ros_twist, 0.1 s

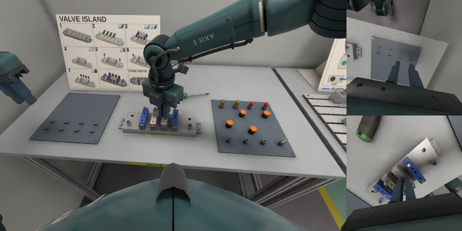R 440 30 65, -1 0 -100, -51 -86 0, 8. L 415 410 156, 0 0 -100, 7 100 0, 24. Base. Head 0 48. Camera 108 0 428, 67 0 -74, 0 -100 0

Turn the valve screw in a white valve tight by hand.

right_twist: {linear: {x: 0.001, y: -0.004, z: -0.005}, angular: {x: -0.01, y: 0.02, z: -2.05}}
right_gripper: {position: 0.000}
left_twist: {linear: {x: 0.000, y: 0.000, z: 0.000}, angular: {x: 0.00, y: 0.00, z: 0.00}}
left_gripper: {position: 0.024}
cmd_vel: {linear: {x: 0.000, y: 0.000}, angular: {z: 0.00}}
head: {pan: 0.00, tilt: 0.00}
